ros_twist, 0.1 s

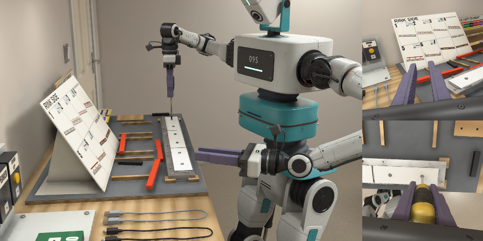R 268 -411 154, 0 0 -100, -46 -89 0, 29. L 465 213 130, 69 -72 0, -72 -69 0, 24. Base. Camera 972 1128 531, -42 -86 -28, -90 44 -1

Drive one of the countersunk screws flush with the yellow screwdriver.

right_twist: {linear: {x: 0.001, y: 0.014, z: 0.008}, angular: {x: 0.00, y: -0.01, z: 1.96}}
right_gripper: {position: 0.019}
left_twist: {linear: {x: 0.000, y: 0.000, z: 0.000}, angular: {x: 0.00, y: 0.00, z: 0.00}}
left_gripper: {position: 0.024}
cmd_vel: {linear: {x: 0.000, y: 0.000}, angular: {z: 0.00}}
